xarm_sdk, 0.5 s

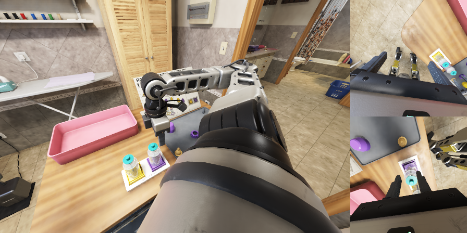R 267 -314 165, 0 1 -100, -79 62 0, 40. L 401 43 305, 0 0 -100, 0 -100 0, 110. Base. Head -63 39. Camera 79 -77 506, 36 -70 -62, -89 -45 0
right.set_servo_cartesian([266.5, -313.9, 164.7, 179.9, 0.4, -128.2])
right.set_gripper_position(311)
left.set_servo_cartesian([401.0, 42.7, 304.6, 180.0, -0.1, 0.1])
left.set_gripper_position(850)
base.move(0.0, 0.0, 0.0)
head.move(-63.0, 38.6)

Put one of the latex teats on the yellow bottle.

right.set_servo_cartesian([245.1, -345.9, 149.3, 180.0, 0.1, -181.8])
right.set_gripper_position(349)
left.set_servo_cartesian([401.1, 43.1, 304.4, 180.0, -0.1, 0.1])
